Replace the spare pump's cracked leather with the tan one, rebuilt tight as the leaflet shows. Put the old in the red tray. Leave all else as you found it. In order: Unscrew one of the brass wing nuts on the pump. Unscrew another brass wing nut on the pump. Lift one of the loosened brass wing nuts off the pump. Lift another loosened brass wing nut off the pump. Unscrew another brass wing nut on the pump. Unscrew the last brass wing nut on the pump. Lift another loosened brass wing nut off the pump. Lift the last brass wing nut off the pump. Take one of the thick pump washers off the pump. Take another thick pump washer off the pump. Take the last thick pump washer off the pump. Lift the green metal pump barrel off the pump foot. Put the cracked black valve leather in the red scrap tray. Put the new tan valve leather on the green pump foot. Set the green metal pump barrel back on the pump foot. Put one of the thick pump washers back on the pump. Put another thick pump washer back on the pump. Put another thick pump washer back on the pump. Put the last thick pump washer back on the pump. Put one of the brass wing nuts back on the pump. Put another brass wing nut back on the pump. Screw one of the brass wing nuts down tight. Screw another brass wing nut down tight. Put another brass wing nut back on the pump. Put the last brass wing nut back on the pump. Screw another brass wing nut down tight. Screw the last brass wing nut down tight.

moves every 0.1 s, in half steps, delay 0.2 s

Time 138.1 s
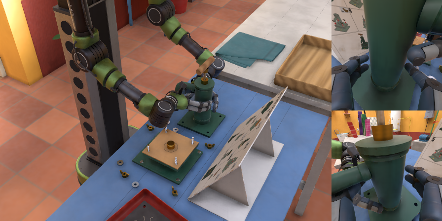C540 R531709523586526544546499411077t500452646i512546647m488546647e427662529 L533724525500526403400500500075t500546645i512455647m488454647e492661619

R500498500t500504500i500495500m500495500 Lt500495500i500505500m500505500
Rt500504500i500495500m500495500 Lt500495500i500505500
Rt500505500i500501500m500499500 Lt500501500i500501500m500505500
Rt500505500i500501500m500501500 Lt500501500m500505500
Rt500505500 Lt500499500m500501500
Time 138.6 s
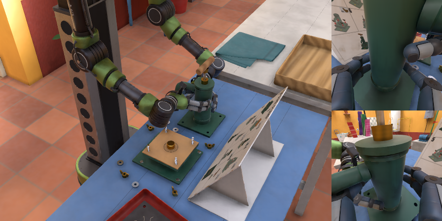C540 R532709522586526544546499411068t500456646i512541647m488541647e427662529 L533724525500526403400500500067t500543645i512459647m488459647e492661619

Ri500495500m500495500 Lt500487499i500509499m500507499
Rt500515498i500486499m500486499 L498498499t500476496i500517498m500515498
R500496500t500526494i500478497m500478497 L500496500t500470493i500523496m500521496
R499492502t500528493i500478496m500478496 L500492500m500521496
R499488502t500529492i500477495m500476495 L499488502t500471493i500524496m500523496
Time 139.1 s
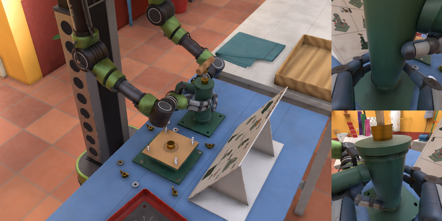C540 R532709522586526544546500411064t500459645i512540647m488540647e427662529 L533724525500526403400500500063t500541645i512460646m488460647e492661619

R499484502 L499484502
R500476500t500528493i500476495 L499478502
R498468501 L499470502
R495462503 L497464503
